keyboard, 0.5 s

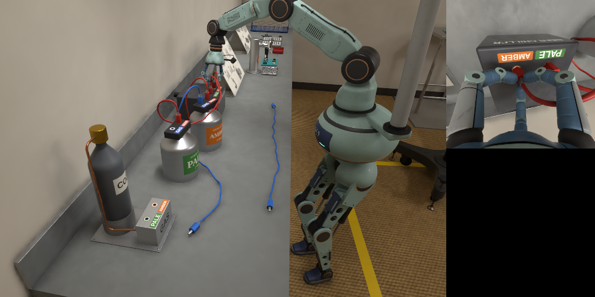R -43 535 1470, -7 97 -22, -65 -21 -73, 13, tips 0 -14 131, 12 7 133, -12 8 131. Base. Camera 1516, 0 53 85, 100 -1 0

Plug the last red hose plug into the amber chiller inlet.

> f10 x13
